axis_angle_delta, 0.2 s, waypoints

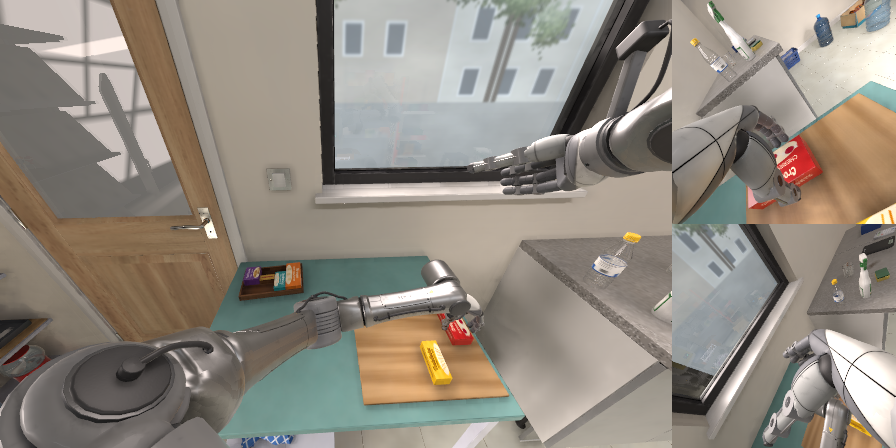R 610 -3 564, 36 82 -43, 78 -52 -34, 104, tips 9 -10 133, 25 112 135, 7 113 135, -11 113 131. L 701 -73 46, 0 0 -100, -54 84 0, 68, tips 12 -8 134, 25 -92 136, 7 -92 135, -11 -44 71. Base. Camera 135 44 691, 74 43 -52, 50 -87 0

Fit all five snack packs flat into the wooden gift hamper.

right position: 0.0 0.0 0.0; rotation: -0.40 -0.89 0.22 0.1
left position: -0.1 0.1 -0.3; rotation: -0.24 -0.91 0.33 0.1; gripper: 5.4; thumb: 0.2 -0.9 0.0; index: 0.0 0.5 0.0; middle: 0.0 0.5 0.0; ring: 0.0 0.1 0.0
base: 0.0 0.0 0.0
